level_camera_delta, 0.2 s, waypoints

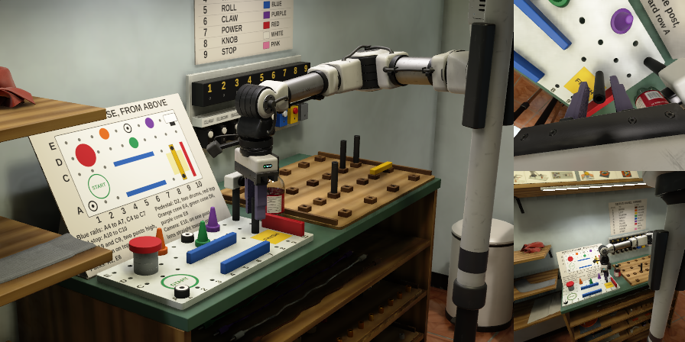R 1 504 1511, 0 100 0, -41 1 91, 34. Base. Camera 568, 0 27 96, 100 -1 0

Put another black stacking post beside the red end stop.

R501464502
